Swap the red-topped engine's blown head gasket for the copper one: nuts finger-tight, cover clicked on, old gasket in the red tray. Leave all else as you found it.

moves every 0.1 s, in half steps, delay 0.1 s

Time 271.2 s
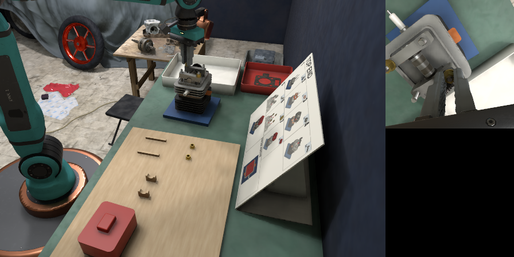C540 R495627489500600500431500572012

R498498499501646498500
R498498499501646498500
R498498499500646500500
R498498500500646500500
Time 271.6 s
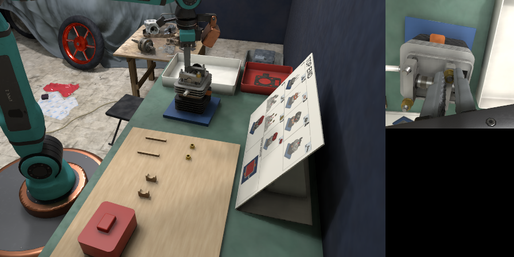C540 R495627489500600500505500600012

R498498500500646500500
R499498498500646500500
R499498498500646500500
R499498499500646500500
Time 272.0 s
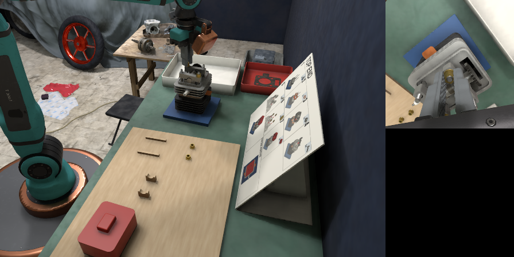C540 R495627490500600500576499565012

R498498499500646500500
R498498499500646500500
R498498500500646500500
R498498500500646502500
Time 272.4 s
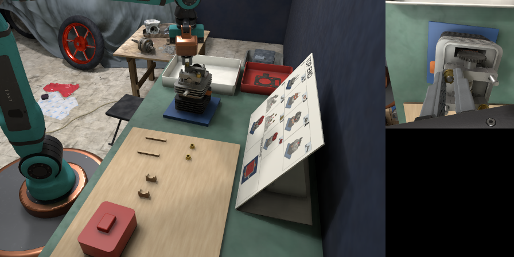C540 R495627490501600500599499490012

R498498498500640502500
R497498499501630502500
R499498498500600500500
R499498499500560500500
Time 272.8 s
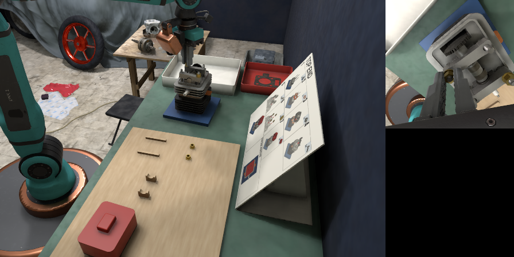C540 R495627490500600500559500419012

hold
hold
hold
hold
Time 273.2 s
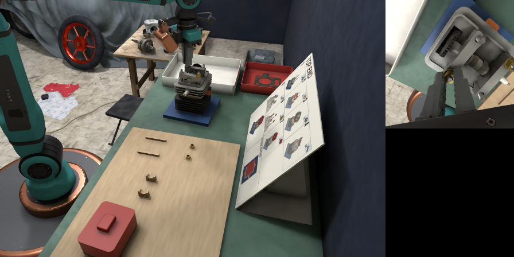C540 R495627490500600500550500413012

R498498499500500500515
R498498499500500500509
hold
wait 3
R498498499500490500500
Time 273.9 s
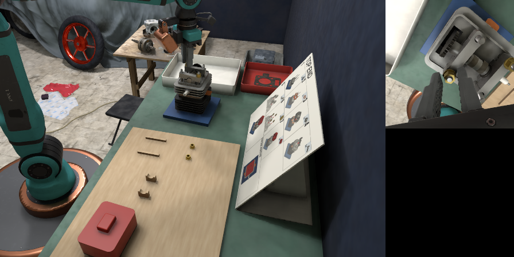C540 R495627489500600500550500413021

R498498499500450500500
R498498499500408500500
R498496499500374500500
R497496500500360500500
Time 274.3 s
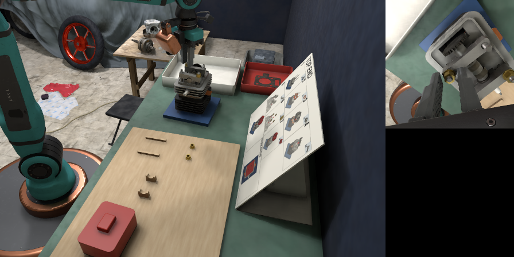C540 R495627489500600500573500431021

R497498500500354500500
R497498499500354500500
R498498499500354500500
R498498500500354500500
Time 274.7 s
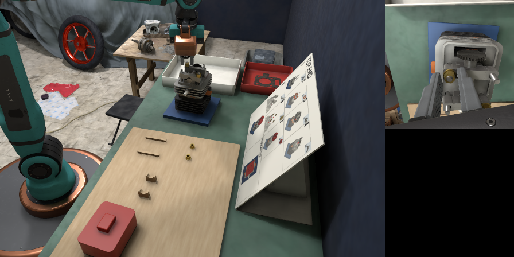C540 R495627489500600500600500505021

R498498500500354498500
R498498499501354498500
R498498499501354498500
R499498499500354500500
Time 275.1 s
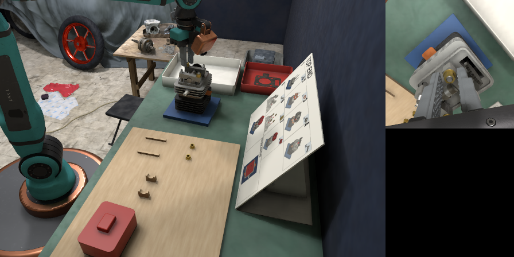C540 R495627490500600500565500576021

R499498498500354500500
R497498499500354500500
R498496500500354500500
R498496500500354500500
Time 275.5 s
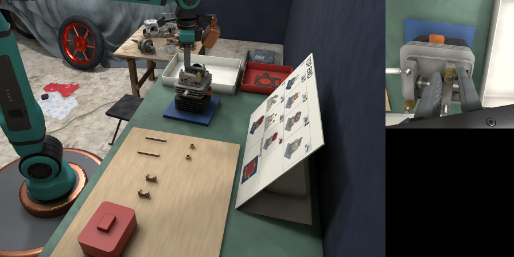C540 R495627489500600500490500599021

R498498500500354500500
R498498499500354500500
R498498499500354500500
R499498499500354500500
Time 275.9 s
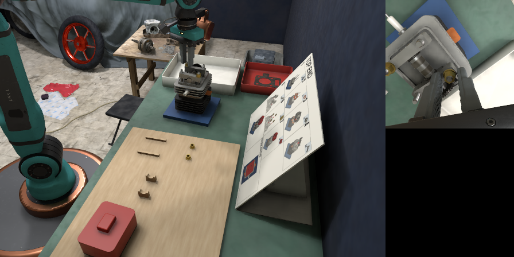C540 R495627490500600500421500561021

R499498498500354500500
R497498499500354500500
R498498498500354500500
R498498500500354502500
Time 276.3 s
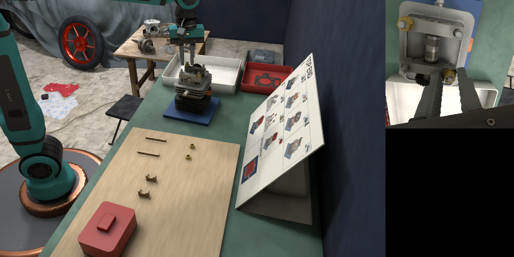C540 R495627489501600500401501484021

R498498499499362502500
R500498500499376502500
R498498499500414500500
R499496499500452500485
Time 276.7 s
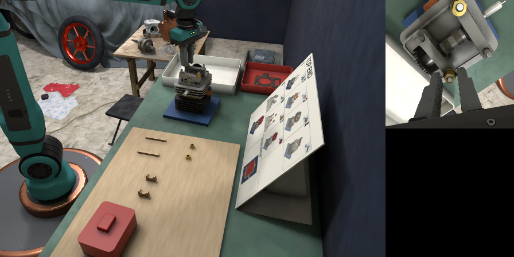C540 R495627490500600500438500421021

hold
hold
hold
R497498499500506500500
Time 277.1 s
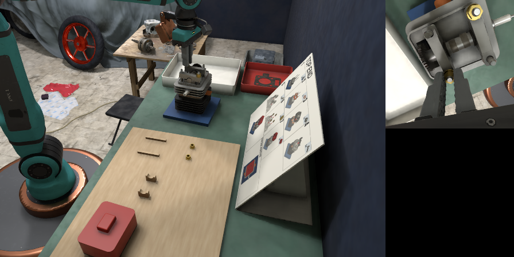C540 R495627489500600500450500414013

R497498499500542500500
R497498499500584500500
R497498499500622500500
R497498500500638500500
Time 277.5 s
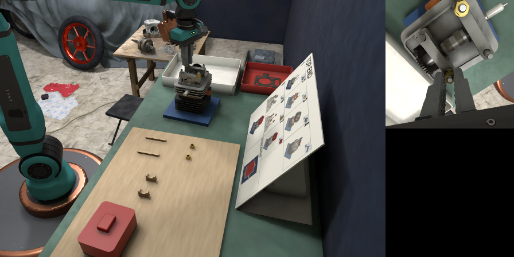C540 R495627489500600500429500430012

R498498499500644500500
R498498499501646498500
R498498499501646498500
R498498500500646498500
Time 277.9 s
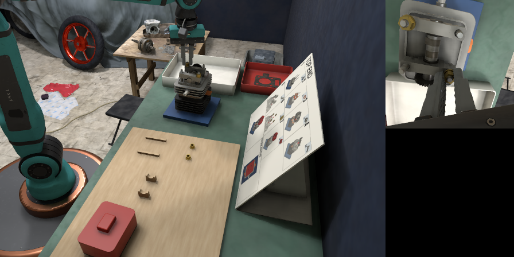C540 R495627489500600500401500512012

R498498500500646500500
R498498501500646500500
R500498500500646500500
R499498499500646497500
